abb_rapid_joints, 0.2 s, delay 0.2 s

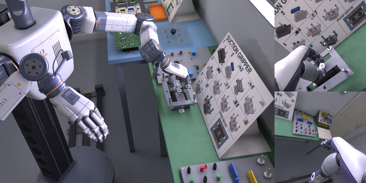R joints 89 63 -55 123 76 -99 54, 478 -262 1129, 0 0 -100, 100 0 0, 96, tips 15 -12 123, 21 106 124, 4 106 125, -13 107 122, -28 104 102. L joints 62 46 -65 113 36 -98 82, 561 223 905, -1 0 -100, -89 -46 1, 13, tips 16 -34 124, 24 -64 125, 6 -61 124, -10 -43 56, -22 -41 51. Torso joints 656. Base. Camera 934 -709 1754, -40 65 -64, 89 45 -10
T_ROB_R: MoveAbsJ [88.9,63.1,-54.6,123.0,76.5,-99.1,53.6], vmax, fine, tool0;
T_ROB_R: g_MoveTo 96.0;
T_ROB_R: Set_thumb [15.0,-12.0,123.1];
T_ROB_R: Set_index [21.1,105.7,124.2];
T_ROB_R: Set_middle [4.0,106.2,125.3];
T_ROB_R: Set_ring [-12.5,106.7,121.6];
T_ROB_R: Set_little [-28.1,104.4,102.2];
T_ROB_L: MoveAbsJ [62.0,45.6,-65.2,112.9,36.5,-98.4,82.4], vmax, fine, tool0;
T_ROB_L: g_MoveTo 13.5;
T_ROB_L: Set_thumb [16.0,-33.8,123.7];
T_ROB_L: Set_index [24.0,-63.6,124.8];
T_ROB_L: Set_middle [5.6,-60.9,124.1];
T_ROB_L: Set_ring [-10.0,-43.4,55.9];
T_ROB_L: Set_little [-21.7,-41.5,51.3];
Set_torso [656.0];
Set_base [0.0,0.0,0.0];

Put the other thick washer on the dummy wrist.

T_ROB_R: Set_thumb [14.9,-11.9,123.1];
T_ROB_R: Set_index [21.1,105.6,124.3];
T_ROB_R: Set_middle [3.9,106.2,125.3];
T_ROB_R: Set_ring [-12.6,106.7,121.6];
T_ROB_L: MoveAbsJ [61.0,45.6,-65.6,112.5,35.5,-97.4,82.8], vmax, fine, tool0;
T_ROB_L: g_MoveTo 0.5;
T_ROB_L: Set_thumb [16.5,-38.3,122.7];
T_ROB_L: Set_index [23.5,-60.1,124.3];
T_ROB_L: Set_middle [5.6,-59.9,124.1];
T_ROB_L: Set_ring [-10.1,-43.7,55.6];
T_ROB_L: Set_little [-21.3,-41.5,51.3];
Set_base [0.0,-0.1,0.0];
